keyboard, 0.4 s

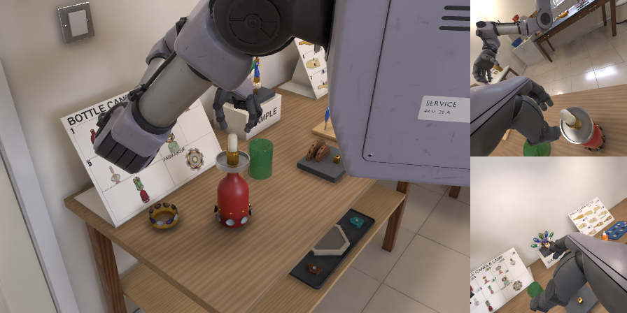R 321 384 1005, -86 50 -7, -9 -1 100, 85, tips 15 -3 124, 25 97 125, 5 97 125, -15 97 122, -38 96 106. L 0 475 876, 0 100 0, -99 0 16, 40, tips 15 -19 124, 23 -74 125, 5 -74 125, -11 -40 65, -27 -38 59. Base. Camera 742, 0 54 84, 100 1 0

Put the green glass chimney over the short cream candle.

L> d20 f28 w53 q15 z33 thumb 0 14 0 index 1 -14 0 middle 0 -14 0 ring 0 0 1
